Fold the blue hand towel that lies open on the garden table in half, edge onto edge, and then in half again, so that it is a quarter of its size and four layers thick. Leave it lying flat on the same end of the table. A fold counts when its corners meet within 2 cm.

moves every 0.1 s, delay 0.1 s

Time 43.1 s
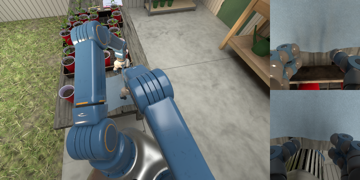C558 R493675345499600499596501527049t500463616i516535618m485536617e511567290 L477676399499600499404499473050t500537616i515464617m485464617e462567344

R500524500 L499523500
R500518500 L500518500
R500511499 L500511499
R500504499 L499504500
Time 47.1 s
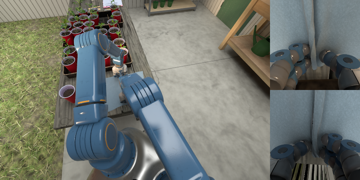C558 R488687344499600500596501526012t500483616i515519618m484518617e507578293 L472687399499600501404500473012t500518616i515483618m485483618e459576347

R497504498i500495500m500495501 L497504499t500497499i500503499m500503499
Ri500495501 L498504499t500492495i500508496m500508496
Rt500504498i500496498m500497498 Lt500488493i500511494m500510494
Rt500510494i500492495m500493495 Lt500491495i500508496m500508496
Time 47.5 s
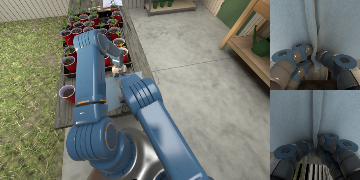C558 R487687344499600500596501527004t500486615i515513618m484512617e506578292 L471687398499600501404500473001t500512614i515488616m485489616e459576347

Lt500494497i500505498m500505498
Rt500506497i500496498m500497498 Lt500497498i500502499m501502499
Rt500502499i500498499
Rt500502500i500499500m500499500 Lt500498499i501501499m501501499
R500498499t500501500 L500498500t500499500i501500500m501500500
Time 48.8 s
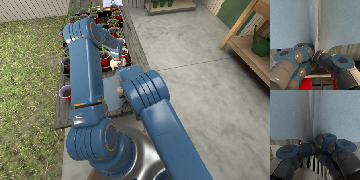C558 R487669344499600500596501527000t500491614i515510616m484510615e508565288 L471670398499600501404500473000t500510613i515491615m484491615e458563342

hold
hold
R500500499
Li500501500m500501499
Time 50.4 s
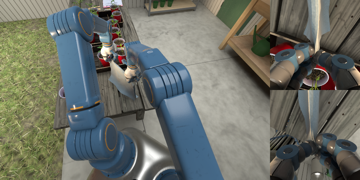C558 R499646361499600500573500568000t500491614i515510616m484510616e520562292 L459646402500600501426501432000t500510614i516491616m484492616e454553336

R513491523500483500500 L491490498499483500500
R513492524501483500500 L494492497500483500500
R511493524503483500500 L497492496500483500500
R510493524504483500500 L497492496500483500500
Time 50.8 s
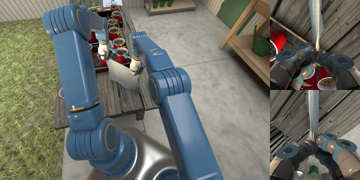C558 R504642372499600501552500585000t500491614i515510616m484510616e525572298 L455642401500600500447500415000t500510614i516492616m484492616e454550334

R508493524506483501500 L497494496500484500500
R507494523508484501500 L497494496500484500500
R506495521509486501500 L498494496500485500500
R503497513507491501500 L498495497500486500500
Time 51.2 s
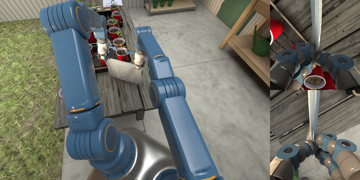C558 R508639382497599510529491595000t500491614i515510616m484510616e527587301 L454639400500600500470500404000t500510614i516492616m484492617e454547332

R501498505 L498497498500491500500
R499499501501499500500 L499498499500497500500
hold
hold
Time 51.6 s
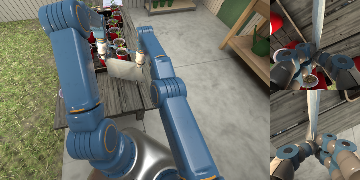C558 R508639385496599514524487596000t500491614i515510616m484510616e528587302 L453638399500600500481500402000t500510614i516492616m484492617e455546331

hold
hold
hold
hold
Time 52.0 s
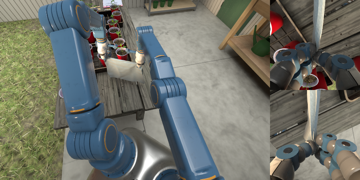C558 R508639385496599514524487596000t500491614i515510616m484510616e528587302 L453638399500600500481500402000t500510614i516492616m484492617e455546331

hold
hold
hold
hold
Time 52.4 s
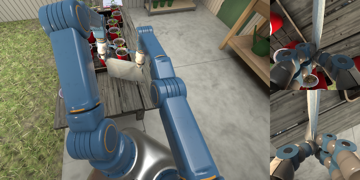C558 R508639385496599514524487596000t500491614i515510616m484510616e528587302 L453638399500600500481500402000t500510614i516492616m484492617e455546331

hold
hold
hold
hold
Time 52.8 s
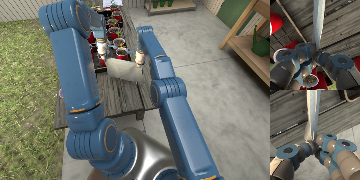C558 R508639385496599514524487596000t500491614i515510616m484510616e528587302 L453638399500600500481500402000t500510614i516492616m484492617e455546331

hold
hold
hold
R501499505505498501500 L499500499500497500500
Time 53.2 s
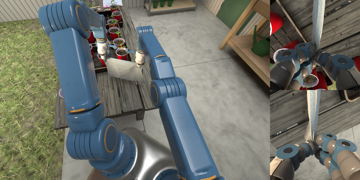C558 R508639385496599514524487596000t500491614i515510616m484510616e528587302 L453638399500600500481500402000t500510614i516492616m484492617e455546331

R502498509509495502500 L499499498500495500500
R502496509511493502500 L498498497500494500500
R502497513513491501500 L498498496500492500500
R501497518514489500500 L498498496500490500500
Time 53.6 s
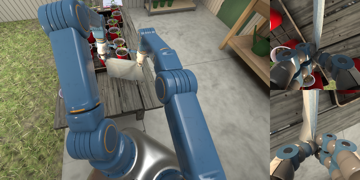C558 R509638389491596527516475595000t500491614i515510616m484510616e530575300 L453638398500600500489500401000t500510614i516492616m484492617e455546331

R501497521514488500500 L498498496500488500500
R501497522514488499500 L498498495500487500500
R500497522514489498500 L499497495500488500500
R500497521515489498500 L500496495500489500500
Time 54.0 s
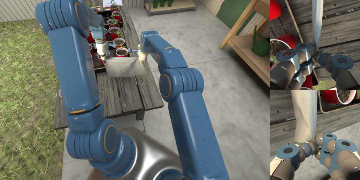C558 R509637398486588545499455589000t500491613i515510616m484510616e534573300 L452637396500600500507500400000t500510614i516492616m484492617e455544330

R499497520515489498500 L500497495500489500500
R498497520515490497500 L501498496500489500500
R498498519516491497500 L502498496500489500500i499501500
R498498517514492497500 L501498496499490500500
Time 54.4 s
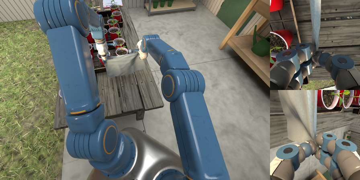C558 R509636407480577561484436575000t500491613i515510616m484510616e536575301 L453636395500600500524500403000t500510614i516492616m484492617e456542328

R498498510508496498500 L501498497
L500499499500499500500
R500499500501500500500
hold
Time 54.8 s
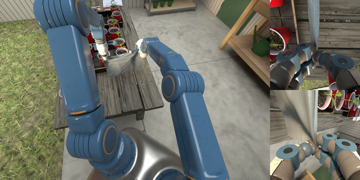C558 R508636411479571567478429567000t500491613i515510616m484510616e537578301 L453636394500600500531500405000t500510614i516492617m484492617e457541328

hold
hold
hold
hold
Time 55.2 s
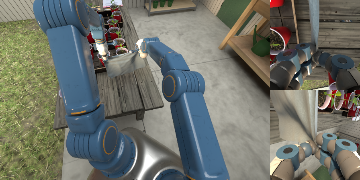C558 R508635411478570568478429567000t500491613i515510616m484510616e537577301 L453636394500600500531500405000t500510614i516492617m484492617e457541328

hold
hold
hold
hold
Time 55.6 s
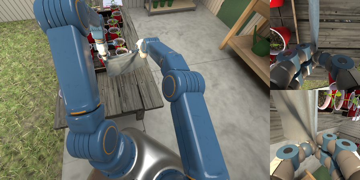C558 R508635411478570568478429567000t500491613i515510616m484510616e537577301 L453636394500600500531500405000t500510614i516492617m484492617e457541328

hold
hold
hold
hold
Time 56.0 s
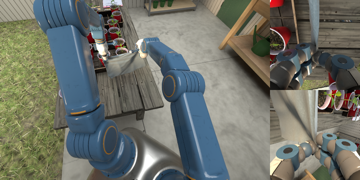C558 R508635411478570568478429567000t500491613i515510616m484510616e537577301 L453636394500600500531500405000t500510614i516492617m484492617e457541328

hold
hold
hold
hold
hold
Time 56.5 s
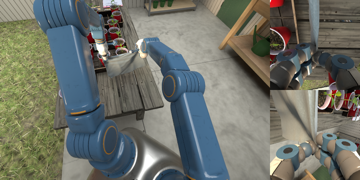C558 R508635411478570568478429567000t500491613i515510616m484510616e537577301 L453636394500600500531500405000t500510614i516492617m484492617e457541328

hold
hold
hold
hold
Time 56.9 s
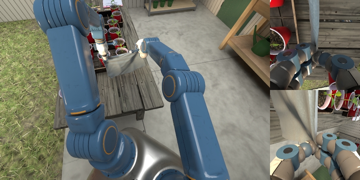C558 R508635411478570568478429567000t500491613i515510616m484510616e537577301 L453636394500600500531500405000t500510614i516492617m484492617e457541328

hold
R504507488498500500500 L504506487503500501500
R507514475496500499500 L508513475506500502500
R510518469496500499500 L510518469508500502500
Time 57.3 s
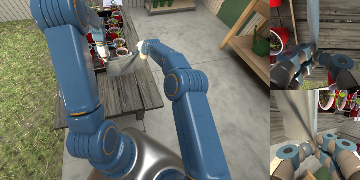C558 R509638407479572566478431569000t500491613i515510616m484510616e538575300 L455638390499600503531503405000t500510614i516492617m484492617e457540326

R510523467495500499500 L510523468509500502500
R509527469494500498500 L509527469509500503500
R509529471495500498500 L509529470509500503500
R509530471495500499500 L509530471508500502500
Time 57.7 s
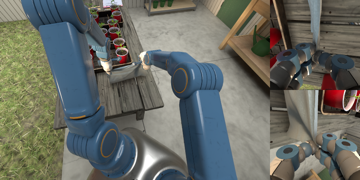C558 R514649394480577561477436573000t500491613i515510616m484510616e541565298 L459649377495599516530517406000t500510614i516492617m484492617e460534321

R509530472495500499500 L509530471507500502500
R509531472495500498500 L509530472505500502500
R509531472495500498500 L509530472504500502500
R508530472495500499500 L509530472504499503500
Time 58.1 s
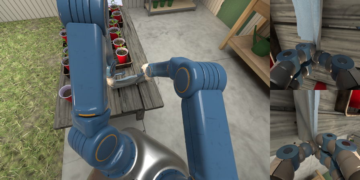C558 R518662381482582555475442578000t500491613i515510616m484510616e542564297 L463662364492596525530527408000t500510614i516492617m484492617e473536325

R509531472495500499500 L509530473504499503500
R509530472496500498500 L508530473503500503500
R508528472496499498500 L507528473502500502500
R506524475496499499500 L507523475500500501500
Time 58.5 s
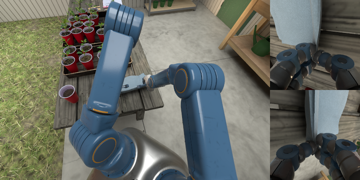C558 R522676369484585549474448581000t500491613i515510616m484510616e542566298 L467676352487595530529532410000t500510614i516492617m484492617e493548331

R507519479496500499500 L507518478498500501500
R506513483497501499500 L506514482497500501500
R504509487498500500500 L504510487496499501500m500501500
R501505493499500500500t500496501i500504501m501503500 L502505493t500504500i500496500m500496501
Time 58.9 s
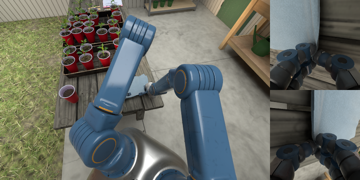C558 R525684360485588545473452584000t500491614i515510616m484510616e543568299 L470684343486595527529530409000t500510614i516492617m484492617e502558334

Rt500487502i500511501m501511501 L501501498499500500500t500513502i500485503m500487502
Rt500481503i500515502m501517502 Lt500517502i500481501m500482501
Rt500484502i500515502 Lt500516502i500485501m500485501
Rt500488501i500511501m500511501 Lt500511501i500488500m500488500
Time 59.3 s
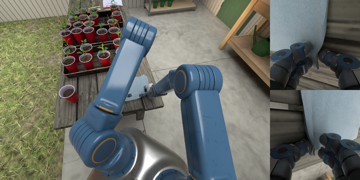C558 R525685359485588545473453584017t500480616i515519617m485519617e543569299 L470684342486596525529529409016t500521615i516481618m484482618e503559334

Li500493500
R500500499
Rt500496500
Rt500496500
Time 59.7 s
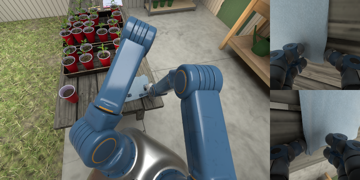C558 R525684359485588545473453584031t500473615i515527617m485527617e543568299 L470684342486596525529529409033t500529616i516473618m484473618e503559335

hold
Rt500496501
Rt500496501
hold
Rt500496502
R500498498t500492502i500503500m500504500 L500497498t500502500i500498500m500498500
R502485491t500486501i500508500m500508500 L502485492t500508500i500493500m500492500e503485490
R502472485500498499500t500486500 L504472490500498499500i500492500e499470481
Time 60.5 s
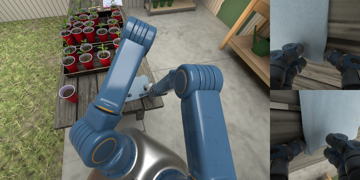C558 R525684359485588545473453584034t500471616i515528617m485528617e543568299 L470684342486596525529529409034t500529616i516472618m484473618e503559334

R494470487498490494500t500494500 L502470505500490496500e480463484
R486476492496482489500t500501500 L499476523499481494500e463466491
R483484498496478487500 L497485534498476493500e460477497
R485490500496476488500t500503500 L499490535498475492500e465487500
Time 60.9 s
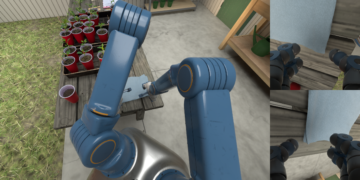C558 R523673354487591540457458580052t500460616i515535617m485534618e540557294 L471672345487596523544527414048t500536616i516465618m484466618e495545328

R487492500495476489500 L502491533499476492500
R487493501495476489500 L503492532499476493500
R486494501495476490500 L504495532498475493500
R486495500494476491500 L507495531498475494500
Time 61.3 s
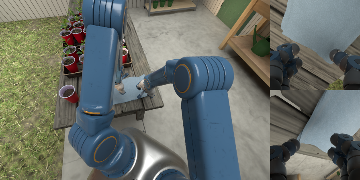C558 R516669354491595529425474560050t500463616i515535617m485535618e538556293 L471668360491598516575518437049t500537616i516464618m484465618e482541329

R486495499494476492500 L511495529498475495500
R485496498494476492500 L513495528498475495500
R484496498494475493500 L513496528497475495500
R484496498494475494500 L514497528497475495500
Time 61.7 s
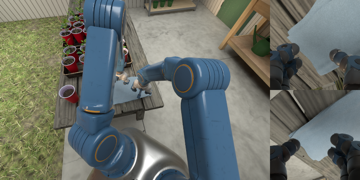C558 R510667353495598518405490529050t500463616i515535617m485535618e539559295 L475666373494599510595509470050t500537616i516464618m484465618e483544331

R485497498493475494500 L515497528497475496500
R485497498493475495500 L516497528497476496500
R485498498493475496500 L517498528497476496500
R486499498493478497500 L515499526497477497500
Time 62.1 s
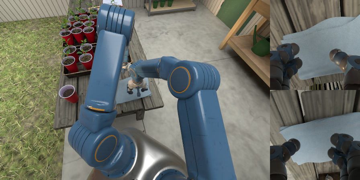C558 R503665352499600506400499491050t500463616i515535617m485535618e538564297 L482665386499600503600501508050t500537616i516464618m484465618e488551335

R492500499496487498500 L509500515498486499500
L503500504
R499499499500499500500
hold
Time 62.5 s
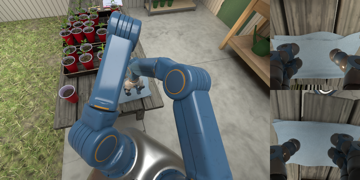C558 R499665352502600500405501470050t500463616i515535617m485535618e536569299 L486665393500600500595500530050t500537616i516464618m484465618e492557337

hold
R514504508500506501500 L499505502500504500500
R528508515500510501500 L498510504500508500500
R535514518500512500500 L499518505500510500500
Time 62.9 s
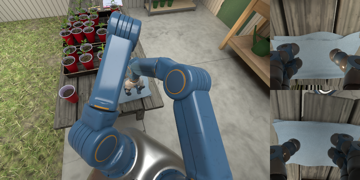C558 R502666353501600500404501473050t500463616i515535617m485535618e538570299 L487666393501600500596499528050t500537616i516464618m484465618e492558338

R534519518500512500500 L500523504500510499500
R525524513500509501500 L499527503500507500500
R516525508501506500500 L499528502500505500500
R508523504 L500524500
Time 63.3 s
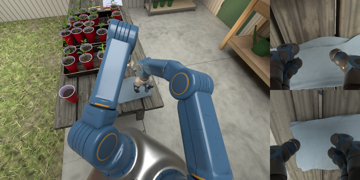C558 R515674361500600499401500489050t500463616i515535617m485535618e544578302 L486676395501600500599499515050t500537616i516464618m484465618e491565342

R502519501 L500519500
R499515499500500500500 L499515500
R500511500 L499511499
R500506500 L500506499
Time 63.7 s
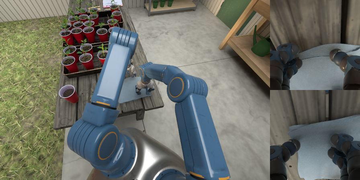C558 R517683362500600500400500491050t500463616i515535617m485535618e543585303 L486685395501600499599499512050t500537616i516464618m484465618e490573344

R500501500
hold
Lm501500500
R500500499
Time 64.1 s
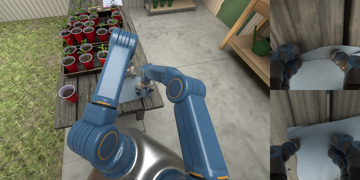C558 R517684362500600500400500491050t500463616i515535617m485535618e543587303 L486687395501600500599499512050t500537616i516464618m484465618e490574345

R500500497500501500500
R501499495500502500500
R502499493500503500500
R502500492500503500500
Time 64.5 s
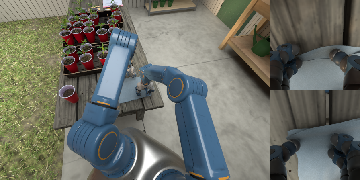C558 R518684360500600500400500493050t500463616i515535617m485535618e543585303 L486687395501600500599499512050t500537616i516464618m485465618e490574345

R502500491500503500500 Lm500499500
R502499491500503500500
R502499492500503500500 Lm500499499
R501500494500503500500
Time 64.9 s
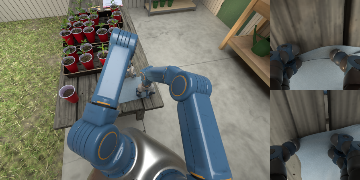C558 R519684357500600500400500498050t500463616i515535617m485535618e545582303 L486687395501600500599499512050t500537616i516464618m485464618e490574345

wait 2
Lm500500501
hold
R500498500
R498492505
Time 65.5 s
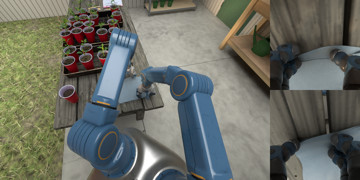C558 R519684356500600500400500500050t500463616i515535617m485535618e545580302 L486687395501600500599499512050t500537616i516464618m485464617e490574345

R495486511500498500500
R491491516500495500500
R488499519500492500500
R490505516500494500500
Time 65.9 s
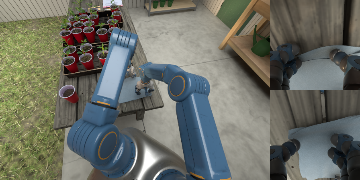C558 R516681361500600500400500495050t500463616i515535617m485535618e543582303 L486687395501600500599499512050t500537616i516464618m485464618e490574345

R494509511 L500501500
R497511506501499500500
R499510503
L500502500m500501500
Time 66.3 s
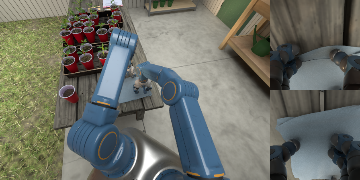C558 R514685366500600500400500491050t500463616i515535617m485535618e540591304 L486687395501600500599499512050t500537616i516464618m485464618e490574345

R500502500
Lm500501499
hold
hold
Li500500499
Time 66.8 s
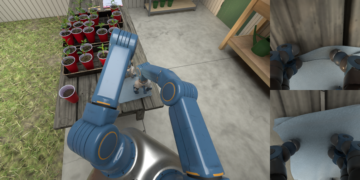C558 R514686366500600500400500491050t500463616i515535617m485535618e539593304 L486687396501600500599499512049t500537616i516464618m485465617e490574345

R500500500 Lm500499500
R500501500 Lt500501500m500499501
hold
R500500498500501500500
R501500495500502500500
R502501493500503500500 Lt500501500
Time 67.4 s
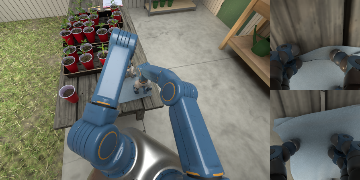C558 R514686365500600500400500491050t500463616i515535617m485535618e539592304 L486687396501600500599499512049t500537616i516464617m485465617e490574345

R502501493500503500500
R501500492500503500500
R501500492500503500500 Lm500498501
R501501493499503500500
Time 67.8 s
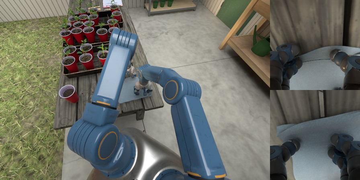C558 R514686362500600501400500496050t500463616i515535617m485535618e541589304 L486687396501600500599499512050t500537616i516464617m485465617e490574345

R501501495499503500500
R501501497
R500501498500500500500
hold
